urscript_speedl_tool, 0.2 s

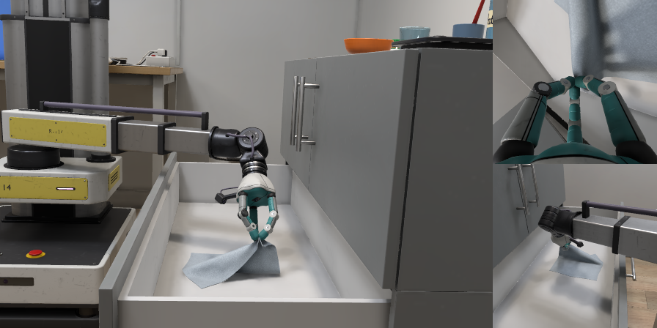R 40 361 1067, 6 71 -70, 79 39 47, 0, tips 0 -7 146, 7 4 146, -7 4 146. Camera 765, 1 19 98, 100 -4 0

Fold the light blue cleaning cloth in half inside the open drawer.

speedl(in_tool([0.033, 0.022, 0.039, 0.00, 0.00, 0.00]), a=5)
rq_move(204)
set_thumb([0.000, 0.000, 0.000])
set_index([0.000, 0.000, 0.000])
set_middle([0.000, 0.000, 0.000])
